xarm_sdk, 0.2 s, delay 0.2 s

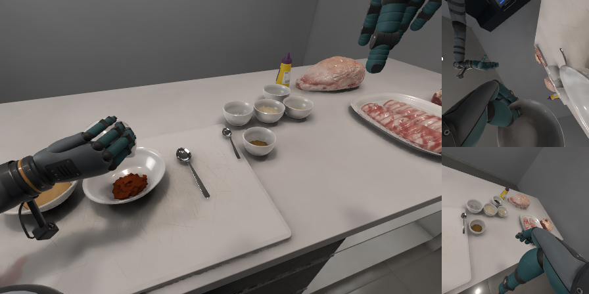R 442 -3 369, 0 0 -100, 100 0 0, 96, tips 15 -12 123, 21 106 124, 4 106 125, -13 107 122, -28 104 102. L 339 355 186, 99 15 -5, -16 96 -24, 0, tips 17 -41 123, 22 -54 126, 4 -50 123, -11 -44 120, -28 -50 109. Camera 129 41 431, 69 34 -64, 45 -90 0
right.set_servo_cartesian([441.9, -3.1, 368.9, -179.9, 0.1, 89.9])
right.set_gripper_position(850)
right.move_thumb(14.9, -11.9, 123.1)
right.move_index(21.1, 105.6, 124.2)
right.move_middle(3.9, 106.2, 125.3)
right.move_ring(-12.6, 106.7, 121.6)
right.move_little(-28.2, 104.3, 102.2)
left.set_servo_cartesian([338.7, 354.9, 186.5, -103.1, 75.9, -94.2])
left.set_gripper_position(0)
left.move_thumb(16.8, -41.0, 123.3)
left.move_index(21.5, -53.6, 125.8)
left.move_middle(3.7, -49.9, 122.7)
left.move_ring(-11.4, -44.4, 119.8)
left.move_little(-28.0, -50.3, 109.3)

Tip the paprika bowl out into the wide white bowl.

right.set_servo_cartesian([441.8, -3.0, 368.8, -180.0, 0.0, 89.9])
left.set_servo_cartesian([369.8, 349.5, 171.0, -126.6, 60.6, -113.9])
left.move_thumb(12.0, -67.3, 110.2)
left.move_index(18.6, -29.1, 112.9)
left.move_middle(4.8, -43.1, 118.3)
left.move_ring(-11.4, -44.9, 120.2)
left.move_little(-28.0, -50.3, 109.4)
